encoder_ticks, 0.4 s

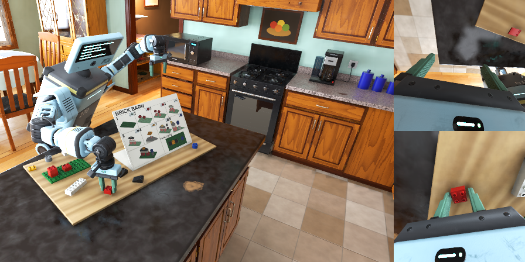R joints -49 115 73 61 97 -89 -94, 535 -593 31, 0 0 -100, -100 0 0, 41. L joints 162 47 -104 87 -59 110 14, 471 302 293, 0 0 -100, -47 -88 0, 110. Torso joints 405. Base. Camera 1025 -1449 831, -13 87 -47, 98 18 7
1488,3362,2881,2745,3153,1034,973,41,3894,2577,860,3041,1372,3305,2212,110,405,0,0,2048

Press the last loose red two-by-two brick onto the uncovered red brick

1499,3355,2881,2758,3150,1025,983,0,3894,2578,860,3041,1372,3305,2212,110,405,0,0,2048
